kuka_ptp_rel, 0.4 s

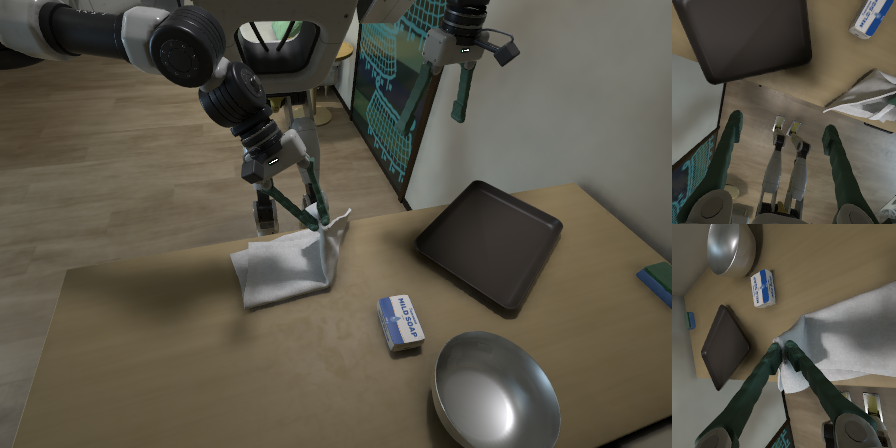R joints 118 29 -91 102 -55 -15 -13, 650 -35 993, 39 45 -80, -5 -86 -51, 6. L joints 161 26 -123 106 -68 32 -5, 545 220 1110, 0 0 -100, 18 -98 0, 124. Torso joints 434. Camera 1045 -147 1429, -64 24 -73, 28 96 7

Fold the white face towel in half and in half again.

R: GRIP(7.4)
